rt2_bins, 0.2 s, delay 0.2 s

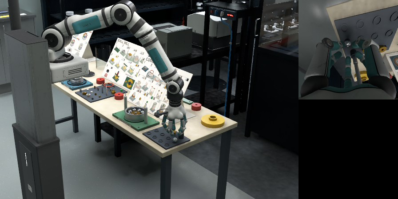R 441 -436 923, 8 4 -100, 92 38 9, 40, tips 0 -28 147, 26 -9 147, 17 23 147, -16 22 147, -26 -9 147. Base. Camera -777 -1733 1855, 58 71 -40, 78 -63 1

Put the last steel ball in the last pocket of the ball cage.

0 128 128 128 128 128 128 191 128 128 128 128 128 128 128 128 128 128 128 128 128 128 128 128 128 128
